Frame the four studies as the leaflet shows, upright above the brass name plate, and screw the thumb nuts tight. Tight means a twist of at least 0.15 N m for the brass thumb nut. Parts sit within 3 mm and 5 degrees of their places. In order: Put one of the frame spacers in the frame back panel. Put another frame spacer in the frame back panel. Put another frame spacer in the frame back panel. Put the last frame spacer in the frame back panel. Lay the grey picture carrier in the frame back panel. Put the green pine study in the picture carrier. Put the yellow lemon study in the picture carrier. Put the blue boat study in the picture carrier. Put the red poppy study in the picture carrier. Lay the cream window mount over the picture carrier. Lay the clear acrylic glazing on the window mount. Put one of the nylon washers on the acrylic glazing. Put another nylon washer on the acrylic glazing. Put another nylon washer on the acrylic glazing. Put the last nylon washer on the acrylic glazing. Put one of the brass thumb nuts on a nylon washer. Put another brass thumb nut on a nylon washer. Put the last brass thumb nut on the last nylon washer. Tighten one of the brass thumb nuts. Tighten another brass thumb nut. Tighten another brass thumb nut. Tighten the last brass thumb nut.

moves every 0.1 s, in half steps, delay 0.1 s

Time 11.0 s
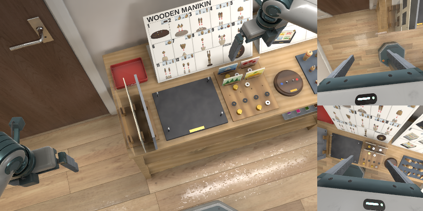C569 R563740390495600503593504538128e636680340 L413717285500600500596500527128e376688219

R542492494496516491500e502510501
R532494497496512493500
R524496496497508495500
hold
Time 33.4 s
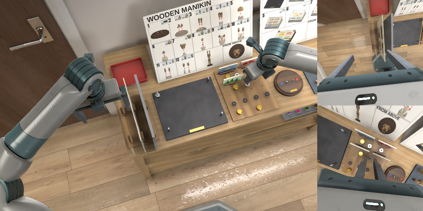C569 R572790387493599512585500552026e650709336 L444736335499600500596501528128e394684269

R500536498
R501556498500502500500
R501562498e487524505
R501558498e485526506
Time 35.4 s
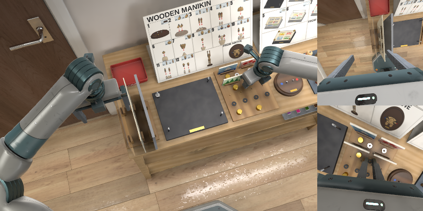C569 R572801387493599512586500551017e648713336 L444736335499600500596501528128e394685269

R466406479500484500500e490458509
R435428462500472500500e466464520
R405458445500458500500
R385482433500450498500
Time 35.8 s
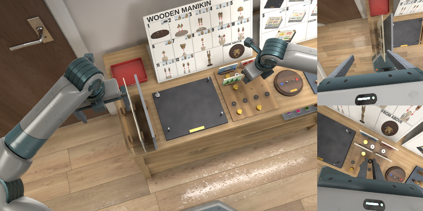C569 R566786383492599511581500559017e646706338 L444736335499600500596501528128e394685269

R376496427500446500500
R371500426498444500500
R371502424498442500500e407508534
R371504424498442500500e403502533
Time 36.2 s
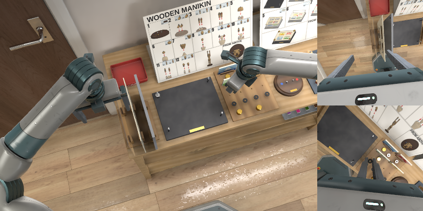C569 R549785374490599509563500578017e637706342 L444736335499600500596501528128e394685269

R371504424500442500500
R373506423500444502500
R371502426500444502500
R373502425500444502500
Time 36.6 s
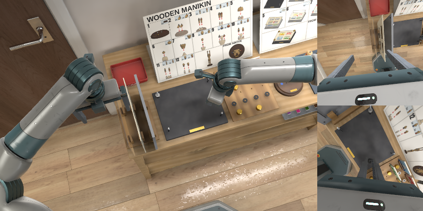C569 R526786360488599504532500595017e616707348 L444736335499600500596501528128e394685269

R373502423500442502500
R373504423500442500500e377506509
R375506425500444500500
R382510429500446500500
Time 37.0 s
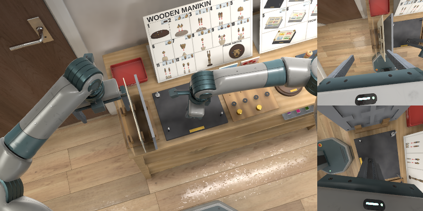C569 R508786350487599500504500600017e602709350 L444736335499600500596501528128e394685269

R404516443500454502500
R430524457500464502500
R461520472500478502500
hold
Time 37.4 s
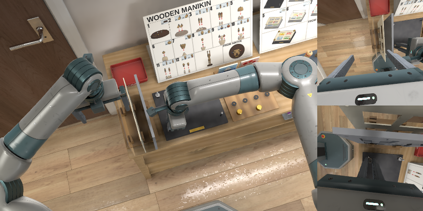C569 R491789340487599497477500597017e584710349 L444736335500600500596501528128e394685269

hold
hold
hold
hold
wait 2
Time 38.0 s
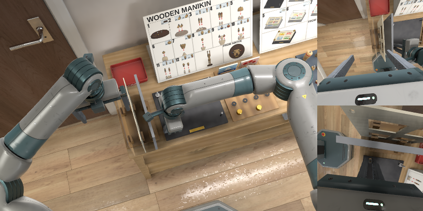C569 R489791339487599496473500596017e582712349 L444736335500600500596501528128e394685269

hold
hold
hold
R504498501
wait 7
R506500499
R510502500
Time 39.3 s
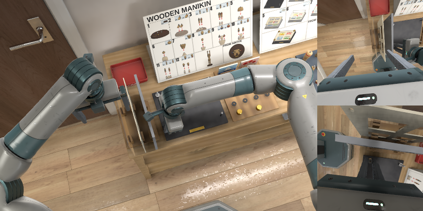C569 R489791339487599496473500596017e582712349 L444736335500600500596501528128e394685269

R513504501
R515506501
R512508499
R510510500
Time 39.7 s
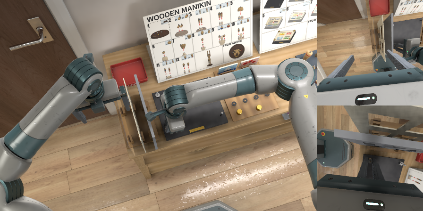C569 R491792339487599496473500596017e584713349 L444736335500600500596501528128e394685269

R506512499
R504514499
R504514499
R504514499
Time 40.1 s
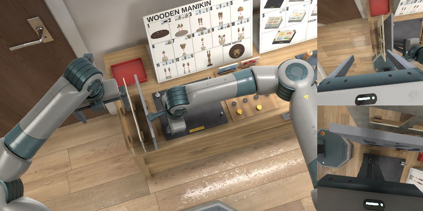C569 R492794339487599496473500596017e584714349 L444736335500600500596501528128e394685269

R502512500
R502508500
R502504500
hold
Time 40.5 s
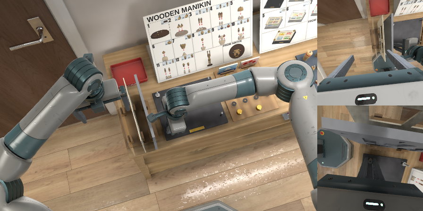C569 R492796339487599496473500596017e584715349 L444736335500600500596501528128e394685269

R501500498
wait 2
R503500497
R504500499
R502500500
R502500500
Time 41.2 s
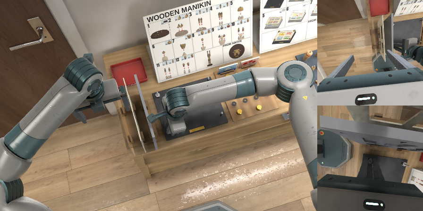C569 R492796339487599496473500596017e584716348 L444736335500600500596501528128e394685269

R502504500
R501508498
R501512498
R501514498
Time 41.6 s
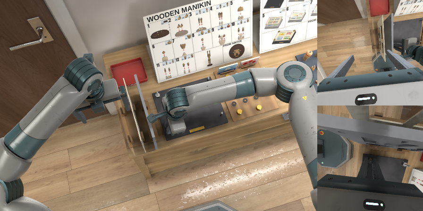C569 R492798339487599496473500596017e584716348 L444736335500600500596501528128e394685269

R502514500e500508498
R502514500e500508498
R502514500e498504499
R503514497
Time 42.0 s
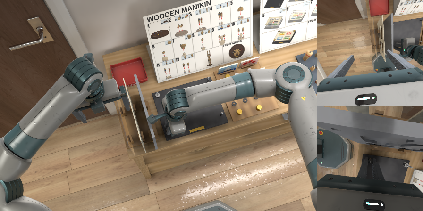C569 R492800339487599496473500596017e584717348 L444736335500600500596501528128e394684269

R501514498
R501514498
R502512500
hold
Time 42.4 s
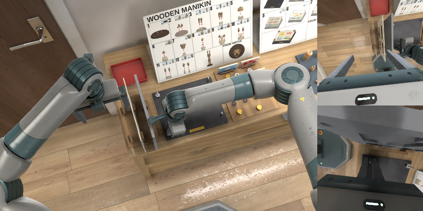C569 R492803339487599496473500596017e583718348 L444736335500600500596501528128e394684269

hold
hold
R501500498500500500515
R501500498500500500509
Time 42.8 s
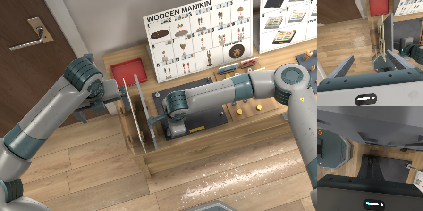C569 R492803339487599496473500596032e583719348 L444736335500600500596501528128e394684269

hold
hold
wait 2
R504492499
R504470499
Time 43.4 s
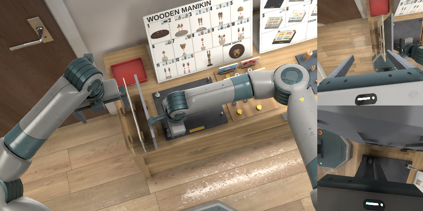C569 R492804339487599496473500596026e583719348 L444736335500600500596501528128e394684269

R504444501
R510418506500504500500
R524410515500512500500
R554426537500526498500
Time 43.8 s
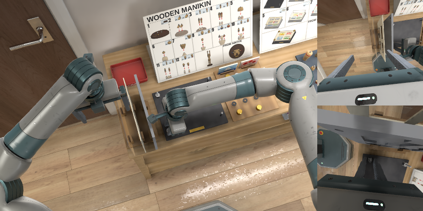C569 R492797340487599496473500596026e584715349 L444736335500600500596501528128e394684269

R584452558497540497500e576468507
R604474574497550497500e589478504
R614486580497556497500e595486500
R616490581497558495500e594492496
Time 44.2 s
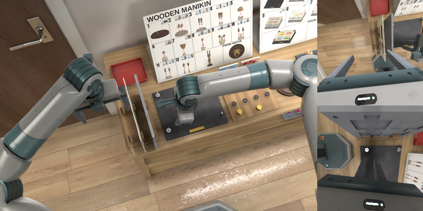C569 R502787348488599498491501600026e595709350 L444736335500600500596500528128e394684269

R618492583497558495500e591494493
R616492583497558495500e588492491
R618492583499558494500e583492486
R618494581499558494500e579496485
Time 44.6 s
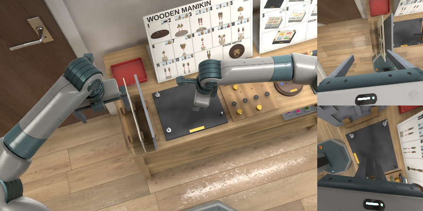C569 R520786361490599500523503597026e611707349 L444736335500600500596501528128e393684269

R618490583499558494500e571490485
R618494581499558494500
R616492581499558494500
R616492581499558494500
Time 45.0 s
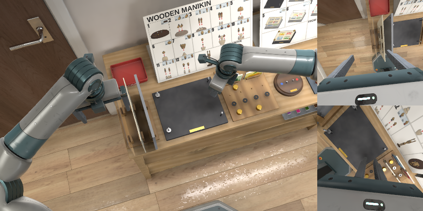C569 R539785375493600501553503585026e624706347 L444736335499600500596501528128e393685269

R618492581499560494500
R618494581499560494500e540492486
R615496580499558494500
R611504578499558494500
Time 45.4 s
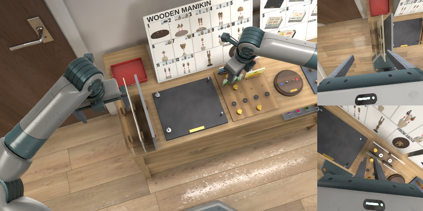C569 R557785388496600501578502563026e633705344 L444736335499600500596501528128e394685269

R601516569497554495500
R578530551497546497500
R551534533500536498500
R528526516
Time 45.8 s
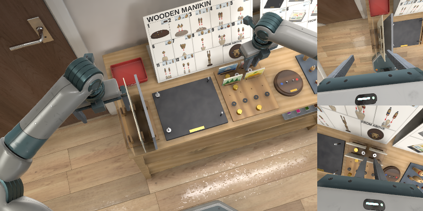C569 R575787401499600500594501535026e637707342 L444736335499600500596501528128e394684269

R512514507
hold
R502500500
hold
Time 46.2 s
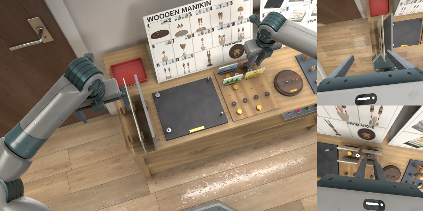C569 R577790402500600500596500528026e637708342 L444736335499600500596501528128e394684269

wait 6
R497498497
hold
hold
hold
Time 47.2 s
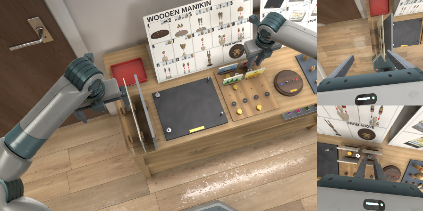C569 R577790402500600500596500528026e637708342 L444736335499600500596501528128e394684269

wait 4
R500516498
R500534500498502499500
R500554500
R498562500e477530506
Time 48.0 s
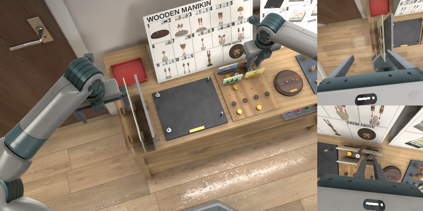C569 R577792402500600500596500528026e636709342 L444736335499600500596501528128e394684269

R498558499
R501546498
R500526498
R501512498
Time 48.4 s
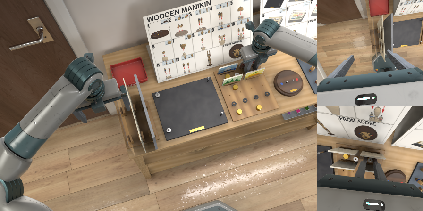C569 R577803402501600499596500527026e633714343 L444736335499600500596501528128e394684269

hold
hold
hold
hold
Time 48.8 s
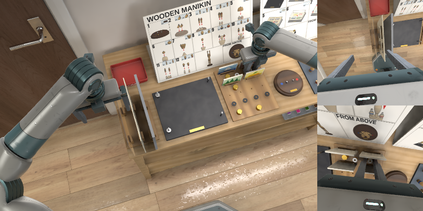C569 R577804402500600499596500527026e633714343 L444736335499600500596501528128e394684269

R500498498500500500474
hold
hold
hold
hold
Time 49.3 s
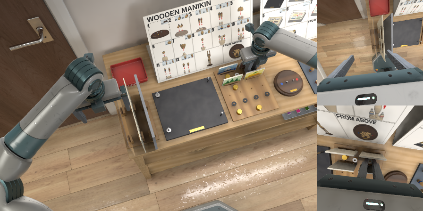C569 R577804402501600499596500527016e633714343 L444736335499600500596501528128e394684269

hold
R500474498
R500448498
R500418498
R498402492
R483408471e512452497
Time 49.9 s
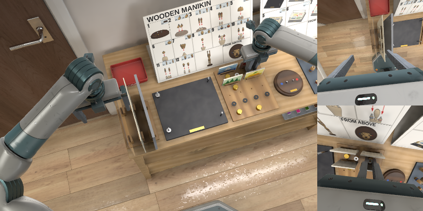C569 R576798402500600499596500527016e634712343 L444736335499600500596501528128e393684269

R462426445500500500500
R441456417
R427480400
R420498389
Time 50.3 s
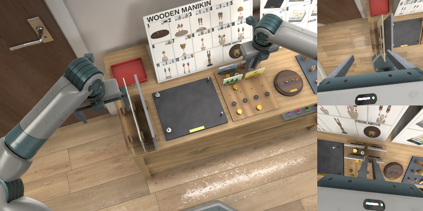C569 R572785396500600500596500527016e637705342 L444736335499600500596501528128e394685269

R417504386
R417508384e472502511
R417508384
R419510386
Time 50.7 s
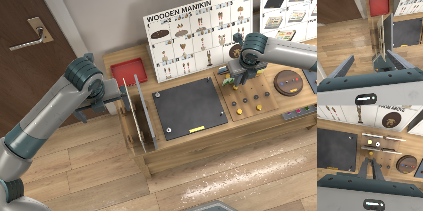C569 R557786376501600500596499527016e634705343 L444736335499600500596501528128e394684269

R423512393
R438520410
R453526433
R474522459
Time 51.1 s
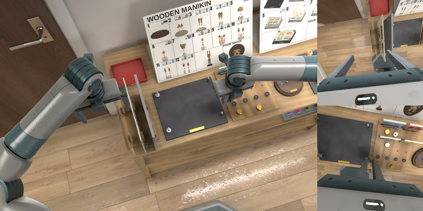C569 R545788360501600500596499527016e627707346 L444736335499600500596501528128e394684269

hold
hold
hold
hold
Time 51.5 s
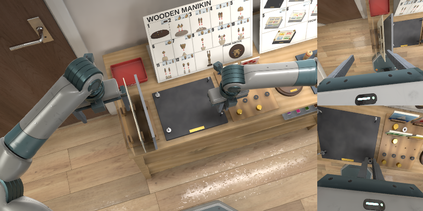C569 R543791357500600499596500527016e626708346 L444736335499600500596501528128e394684269

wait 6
R501500494
R502502489
R503504487
R505506486
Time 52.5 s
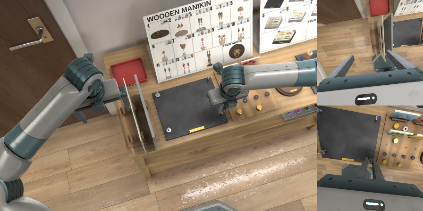C569 R543791356500600499596500527016e626708346 L444736335499600500596501528128e394684269

R504510491
R503512493
R501514496
R501514496
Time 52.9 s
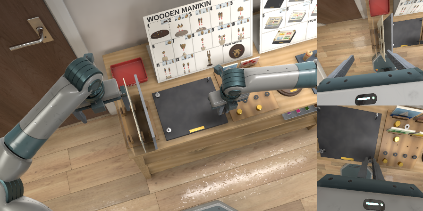C569 R544793355500600499596500527016e626710346 L444736335499600500596501528128e394684269

R501514498
R501514498
R502510500
hold
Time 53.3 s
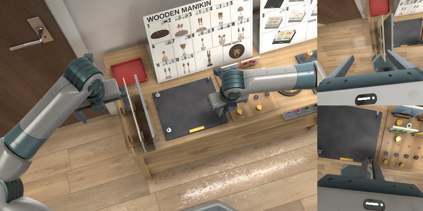C569 R544795354500600499596500527016e626711346 L444736335499600500596501528128e394684269

R500502500
R500500498
R499500496
R501500496
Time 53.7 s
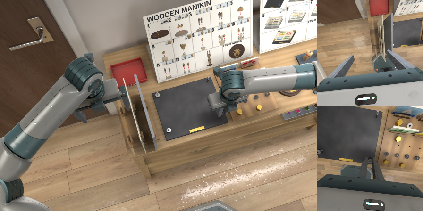C569 R543796354500600499596500527016e626711346 L444736335499600500596501528128e394684269

R501500498
R504500499e496498501
R502500500e494498501
R500500500e494498501
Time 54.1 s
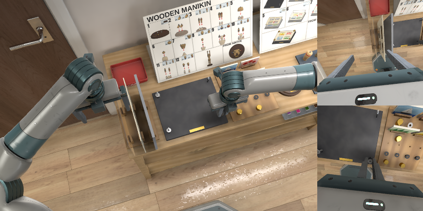C569 R544796354501600499596500527016e626711346 L444736335499600500596501528128e394684269

R498502500e494502501
R500508498e496506501
R501512498
R501514498
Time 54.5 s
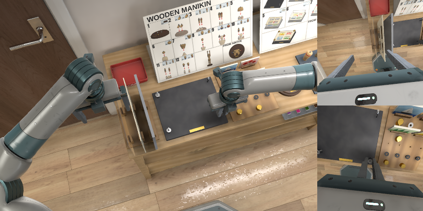C569 R543797354500600499596500527016e626711346 L444736335499600500596501528128e394684269

R501514498
R501514498
R501514498
R501514498
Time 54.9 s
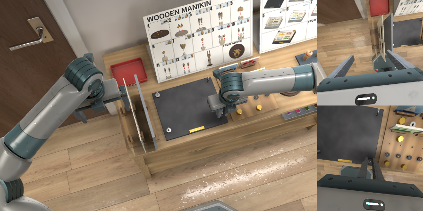C569 R544800354500600499596500527016e626713346 L444736335499600500596501528128e394684269

R501514498
R502514500
R502512500
R500510500
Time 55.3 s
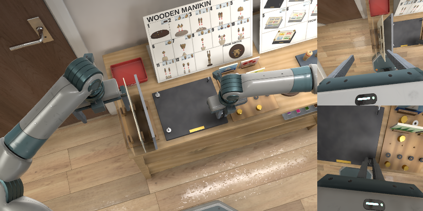C569 R544802354500600499596500527016e626714345 L444736335499600500596501528128e394684269

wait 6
R502500500
hold
hold
R502500500500500500515 L504500501502512500460
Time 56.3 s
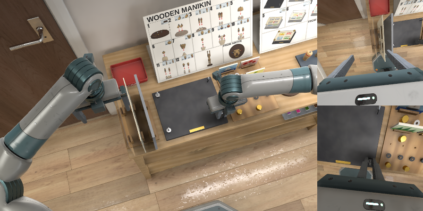C569 R544803354500600499596500527016e625715345 L444736335499600500596501528128e394684269

R502500500500500500509 L509504502502526500460
L516506507500546500460
R502496500 L521510509500562500500
R502478500 L525512510500576500500
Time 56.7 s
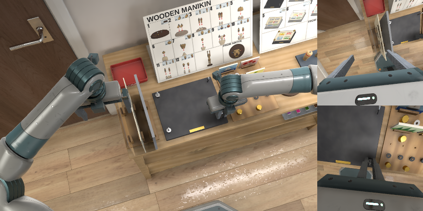C569 R544803354500600499596500528016e625715345 L445737336500600500599500512128e394685269

R502454500 L528514512500584500460e516512525
R503424503 L529514512500588500460e519510528
R510406514 L529514512500588500460e519508526
R524418548500502500500 L529514512500590500476
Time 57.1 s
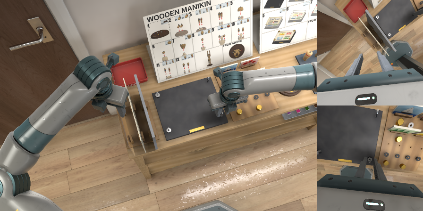C569 R544794356500600500596500527025e627710345 L450739338500600500592500461047e397687274

R538440581500504500500 L530514513500590500500
R550466607500506500500e519476495 L530514513500590500500
R555476620500506500500 L530514515502590500500e518514524
R558482622502506500500 L530514513502592500500e518514524
